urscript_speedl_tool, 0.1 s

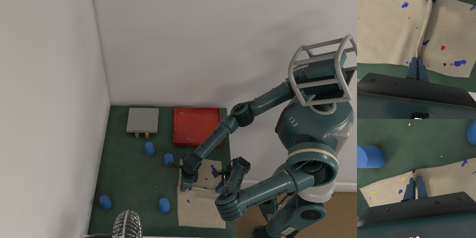R 32 1579 978, -17 98 1, 6 0 100, 7. L 191 1578 969, -37 93 2, 6 0 100, 4. Base. Camera 2421, 1 75 66, 100 -1 0

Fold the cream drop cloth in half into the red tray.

speedl(in_tool([0.019, 0.004, -0.067, 0.00, 0.00, 0.00]), a=5) # right
rq_move(239) # right
speedl(in_tool([0.026, -0.005, -0.064, 0.00, 0.00, 0.00]), a=5) # left
rq_move(254) # left
set_base([0.000, 0.000, 0.00])
